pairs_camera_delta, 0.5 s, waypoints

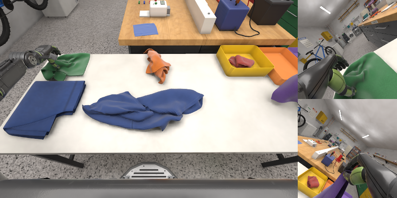R 674 -220 235, -6 -4 100, -9 -99 -4, 0, tips 16 43 123, 21 57 125, 5 58 125, -12 53 122, -28 55 109. L -522 -229 724, -6 17 98, 13 98 -17, 66, tips 15 -2 123, 21 -83 125, 4 -83 125, -13 -84 122, -28 -86 110. Base. Head 0 55. Camera 540, 0 -57 -82

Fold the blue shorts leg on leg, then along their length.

R: position x=+10 y=+55 z=-33 rotation rx=-2.2 ry=-2.3 rz=-3.3 grip=+1 thumb thumb_x=+1 thumb_y=+5 thumb_z=-1 index index_x=+0 index_y=-5 index_z=-2 middle middle_x=-1 middle_y=-1 middle_z=-1 ring ring_x=+0 ring_y=+1 ring_z=+0 | L: position x=+11 y=-13 z=-46 rotation rx=-3.3 ry=+2.6 rz=+2.9 grip=-6 thumb thumb_x=+0 thumb_y=-7 thumb_z=+1 index index_x=+0 index_y=-1 index_z=+0 middle middle_x=+0 middle_y=-1 middle_z=+0 ring ring_x=+0 ring_y=-1 ring_z=+0 little little_x=+0 little_y=-1 little_z=+0 | base forward=+0 left=+0 turn_left=+0.0
